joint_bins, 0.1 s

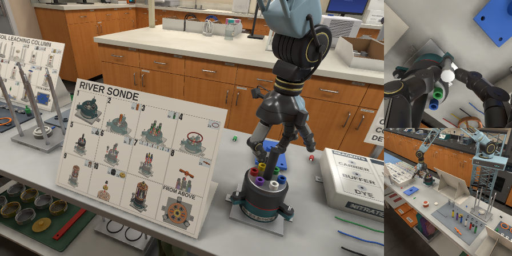R joints 47 50 -9 92 10 39 -2, 496 -585 130, 0 0 -100, 51 -86 0, 19, tips 0 -23 175, 30 121 160, 0 20 177, -30 120 161. Torso joints 605. Base. Camera 3 -413 480, 86 6 -51, 11 -99 6

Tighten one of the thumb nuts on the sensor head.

125 128 124 128 133 128 141 7 128 128 128 128 126 129 128 128 128 128 126 130 128 128 128 128
